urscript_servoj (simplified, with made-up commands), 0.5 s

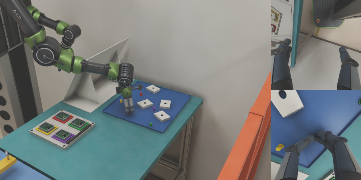R joints -21 18 58 35 -79 72, 523 2 883, 14 -5 -99, 48 -87 11, 8, tips 0 -12 146, 12 13 146, -12 12 147. L joints -4 -49 124 0 -108 -1, 100 220 945, 12 -1 -99, -99 9 -12, 126, tips 0 75 145, 12 -74 147, -12 -74 147. Torso joints 832. Base. Camera 872 -1138 1695, -23 83 -50, 96 27 1
right: servoj([-0.3686, 0.3163, 1.0175, 0.6076, -1.3726, 1.2627])
right: rq_move(239)
right: set_thumb([0.000, -0.012, 0.146])
right: set_index([0.012, 0.013, 0.146])
right: set_middle([-0.012, 0.012, 0.147])
left: servoj([-0.0756, -0.8578, 2.1680, -0.0061, -1.8847, -0.0122])
left: rq_move(0)
left: set_thumb([0.000, 0.075, 0.145])
left: set_index([0.012, -0.074, 0.147])
left: set_middle([-0.012, -0.074, 0.147])
set_torso([0.832])
set_base([0.000, 0.000, 0.0000])

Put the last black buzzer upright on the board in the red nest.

right: rq_move(255)
right: set_thumb([0.000, -0.007, 0.143])
right: set_index([0.012, 0.010, 0.145])
right: set_middle([-0.012, 0.006, 0.144])
set_base([0.000, 0.000, -0.0003])
